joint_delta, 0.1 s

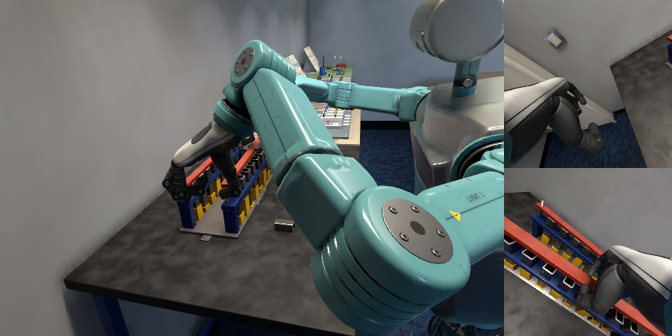R joints 99 41 -72 99 -115 85 -121, 596 -178 156, -6 10 -99, 100 -3 -6, 9, tips 17 30 107, 18 62 108, 6 45 62. L joints 113 57 -70 112 -110 104 -113, 524 296 252, 1 0 -100, -94 -34 -1, 28, tips 16 -17 107, 17 -76 108, 6 -44 74. Torso joints 227. Base. Camera 301 709 502, 29 -87 -39, -96 -28 -8

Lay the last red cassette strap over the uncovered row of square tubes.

R494503500502499494502491t499507496i502489494m500500500 Lt500500500i500500500m500500499 B500500500
